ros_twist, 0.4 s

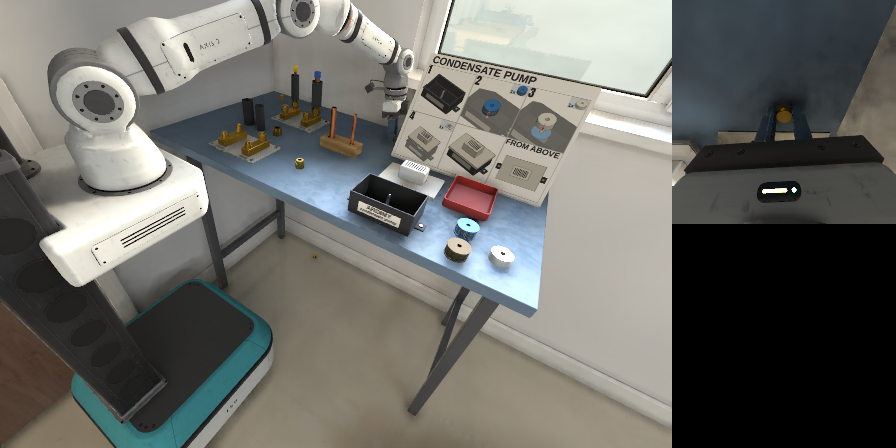R 751 -293 814, 2 -14 -99, 99 14 0, 22. Camera -177 -624 1222, 67 36 -64, 54 -84 9

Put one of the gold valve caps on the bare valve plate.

twist: {linear: {x: 0.001, y: 0.004, z: 0.023}, angular: {x: 0.00, y: 0.01, z: 0.00}}
gripper: {position: 0.019}
